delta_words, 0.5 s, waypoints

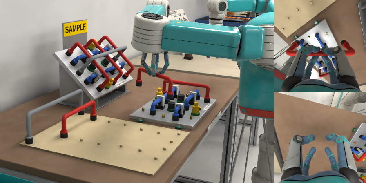R 349 324 1771, 0 100 0, -83 0 -55, 41, tips 0 -27 123, 27 0 124, 0 27 123, -27 0 123. L 70 320 1365, -1 100 0, -98 0 18, 16, tips 0 14 122, 14 0 122, 0 -15 122, -15 0 122. Base. Camera 477, 1 27 96, 100 -3 0

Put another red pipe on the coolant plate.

R right 0t500500500i500500500m500500500r501500500 L right 81 down 9 away 73 ccw 24 close 15t500477485i470500478m499531477r532500475 B500500500
